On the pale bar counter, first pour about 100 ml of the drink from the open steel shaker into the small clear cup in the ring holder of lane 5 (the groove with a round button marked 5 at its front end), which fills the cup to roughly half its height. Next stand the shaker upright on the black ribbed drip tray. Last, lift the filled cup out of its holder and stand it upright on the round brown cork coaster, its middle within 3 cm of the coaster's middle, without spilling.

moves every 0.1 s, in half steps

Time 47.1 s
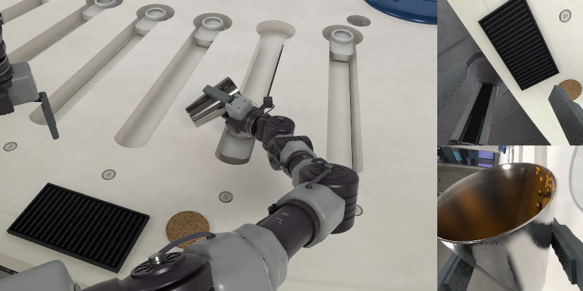C545 R499671465431513572533593516075e548634353 L415632379500600500590500543104e397545313

R492504494510500476500
R492500494510500476500
R491498491511500474500
R488496489511500474500
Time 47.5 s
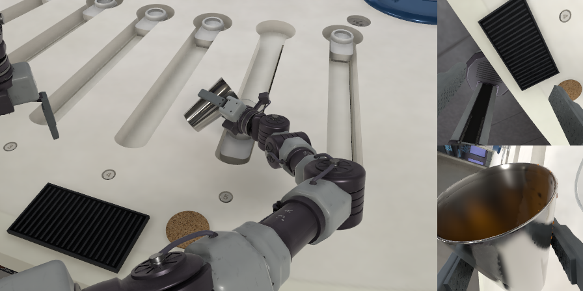C545 R497672464435520573552582524075e551630352 L415632379500600500590500543104e397545313

R487494491513500471500
R485494490515500467500
R487492491515500467500
R489492492515498467500
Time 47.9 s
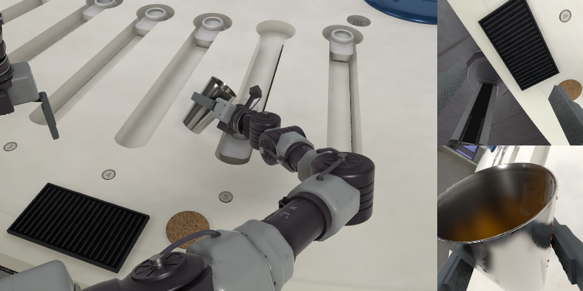C545 R494672463440526576569565532075e553626352 L415632379500600500590500543104e397545313

R492492494516498466500
R495492493516500466500
R495490493515500467500
R493488492515500467500
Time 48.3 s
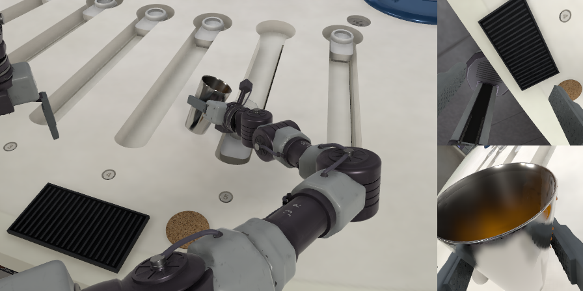C545 R493671462447532579582542538075e554623351 L415632379500600500590500543104e397545313

R490488488518498466500
R486486484517496468500
R475486471517492468500
R460486456516486470500
